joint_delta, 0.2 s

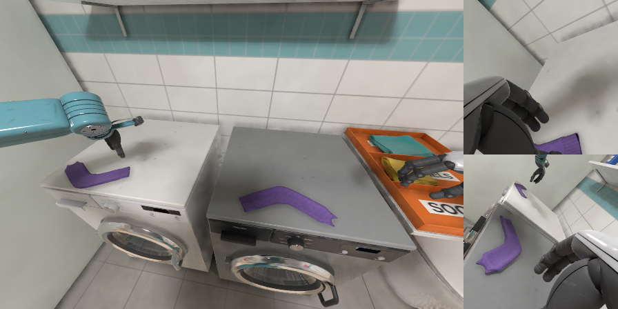R joints 132 79 -123 82 -33 74 101, 473 -405 165, 8 24 -97, 30 92 26, 52, tips 15 13 124, 21 81 125, 4 81 125. L joints 131 70 -122 115 53 -88 98, 517 444 147, 10 11 -99, -60 -78 -15, 39, tips 15 -20 124, 21 -74 125, 4 -74 126. Torso joints 252. Base. Head 9 40. Camera 174 13 466, 76 11 -65, 15 -99 0

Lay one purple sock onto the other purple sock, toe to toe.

R500500500500500500500499t500500500i500500500m500500500 L471473503444520479552501t500500500i500500500m500500500 B500500500 E500500
